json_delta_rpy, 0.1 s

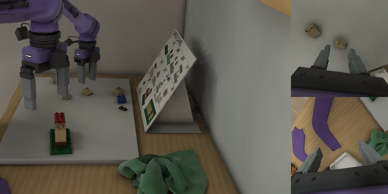R 454 -318 281, 0 0 -100, 56 83 0, 94. L 491 385 82, -1 0 -100, 64 77 -1, 48. Base. Camera 617 -1268 662, 6 93 -37, 100 -5 5

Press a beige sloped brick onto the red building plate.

{}
